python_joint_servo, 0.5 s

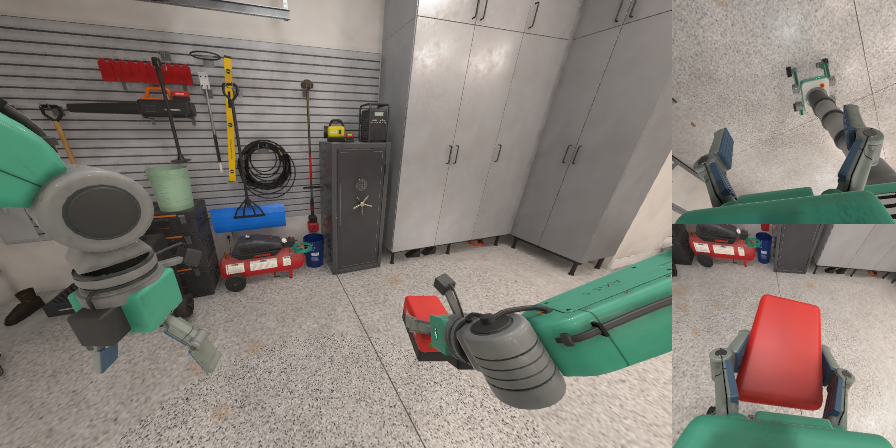R joints 116 39 53 138 -148 -76 -65, 494 -198 266, 81 1 -59, 1 -100 0, 77. L joints 170 12 19 132 -21 -44 32, 337 227 352, 0 0 -100, 0 -100 0, 116. Torso joints 491. Base. Head 0 22. Camera 137 -1 632, 93 0 -38, 0 -100 0
right.servo_j([2.018, 0.675, 0.922, 2.409, -2.582, -1.325, -1.140])
right.gripper.move(0.077)
left.servo_j([2.971, 0.212, 0.328, 2.304, -0.368, -0.774, 0.567])
left.gripper.move(0.116)
torso.move(0.491)
base.move(0.000, 0.000, 0.000)
head.move(0.000, 0.384)

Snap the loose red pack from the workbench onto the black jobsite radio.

right.servo_j([2.020, 0.674, 0.924, 2.412, -2.582, -1.330, -1.139])
right.gripper.move(0.068)
left.servo_j([2.973, 0.213, 0.327, 2.306, -0.369, -0.773, 0.567])
base.move(0.152, -0.064, 0.020)
